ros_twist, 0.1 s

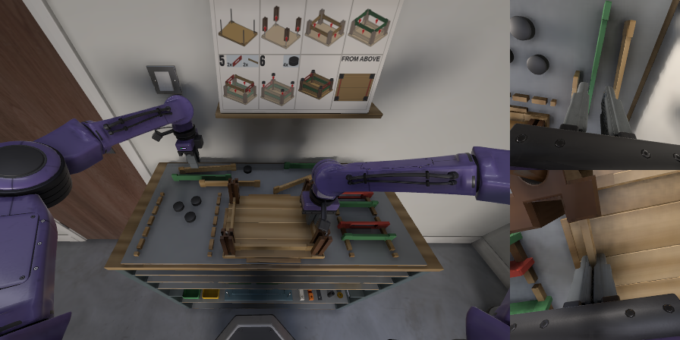R 424 -188 47, 0 -1 -100, 2 100 -1, 7. L 629 215 111, 0 0 -100, 100 -2 0, 20. Base. Camera 130 -1 590, 69 -1 -72, -1 -100 0

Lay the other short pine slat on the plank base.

right_twist: {linear: {x: 0.000, y: 0.000, z: 0.000}, angular: {x: 0.00, y: 0.00, z: 0.00}}
right_gripper: {position: 0.000}
left_twist: {linear: {x: 0.000, y: 0.000, z: 0.000}, angular: {x: 0.00, y: 0.00, z: 0.00}}
left_gripper: {position: 0.020}
cmd_vel: {linear: {x: 0.000, y: 0.000}, angular: {z: 0.00}}
